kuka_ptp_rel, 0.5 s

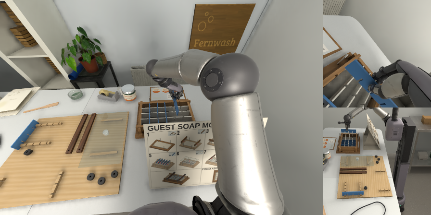R joints 136 -1 26 76 129 86 -51, 541 -121 166, 0 0 -100, -3 -100 0, 0, tips 12 35 104, 20 46 105, 5 47 105, -8 36 47. Torso joints 844. Base. Head -6 49. Camera 132 -14 564, 65 -6 -75, -10 -100 0

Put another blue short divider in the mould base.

PTP_REL {A1 -0.31, A2 0.42, A3 -0.27, A4 -0.25, A5 -0.20, A6 -0.25, A7 -0.44}
SET_thumb({thumb_x 1.3, thumb_y -0.5, thumb_z 0.8})
SET_index({index_x -0.1, index_y -1.5, index_z -0.3})
SET_base({forward 5.0, left -11.9, turn_left 0.00})
